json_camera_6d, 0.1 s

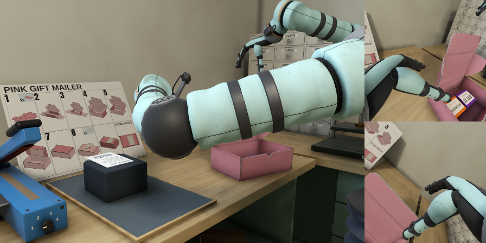R 219 -175 996, -13 93 34, -59 -34 73, 81, tips 13 -11 103, 18 88 105, 4 90 105. L 47 -9 879, 80 48 36, 32 16 -93, 77, tips 28 -2 106, 18 -90 104, 4 -95 105. Base. Camera 1118, 1 -98 -17
{"right": {"position": [0.219, -0.175, 0.996], "rotation": [-0.800, 0.102, -0.591, -0.586, -0.345, 0.733], "gripper": 0.081, "thumb": [0.013, -0.011, 0.103], "index": [0.018, 0.088, 0.105], "middle": [0.004, 0.090, 0.105]}, "left": {"position": [0.047, -0.009, 0.879], "rotation": [0.504, -0.863, 0.023, 0.320, 0.161, -0.933], "gripper": 0.077, "thumb": [0.028, -0.002, 0.106], "index": [0.018, -0.090, 0.104], "middle": [0.004, -0.095, 0.105]}, "base": [0.000, 0.000, 0.000]}

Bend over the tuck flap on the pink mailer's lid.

{"right": {"position": [0.218, -0.175, 0.996], "rotation": [-0.800, 0.100, -0.591, -0.585, -0.344, 0.734], "gripper": 0.081, "thumb": [0.013, -0.011, 0.103], "index": [0.018, 0.089, 0.105], "middle": [0.004, 0.090, 0.105]}, "left": {"position": [0.046, -0.009, 0.879], "rotation": [0.503, -0.864, 0.024, 0.320, 0.161, -0.934], "gripper": 0.081, "thumb": [0.014, 0.011, 0.103], "index": [0.018, -0.090, 0.105], "middle": [0.004, -0.090, 0.105]}, "base": [0.000, 0.000, 0.000]}
